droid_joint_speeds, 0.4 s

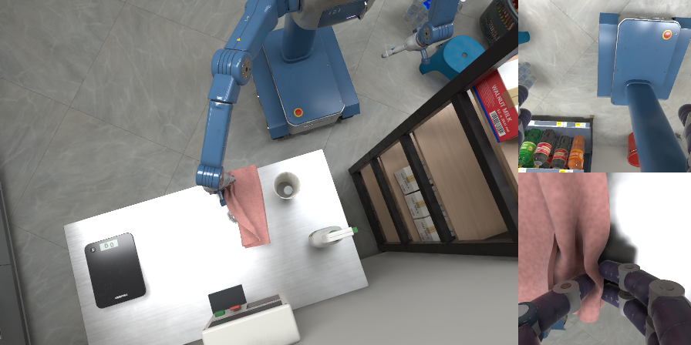R joints 121 37 44 -17 -73 56, 597 -561 18, -1 4 -100, 10 -99 -4, 4, tips 0 -18 145, 12 3 147, -12 3 147. L joints 168 0 140 0 -41 90, 307 225 34, -24 0 -97, 0 -100 0, 126, tips 0 75 145, 12 -74 147, -12 -74 147. Torso joints 664. Camera 832 -490 1396, -17 5 -98, 29 96 0

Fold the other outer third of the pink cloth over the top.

[0.00, 0.00, 0.01, 0.00, 0.00, 0.00, 1.00, 0.000, 0.072, -0.036, 0.000, -0.042, -0.030, 0.000, -0.046, -0.030, 0.00, 0.00, 0.00, 0.00, 0.00, 0.00, 0.00, 0.000, 0.000, 0.000, 0.000, 0.000, 0.000, 0.000, 0.000, 0.000, 0.000]
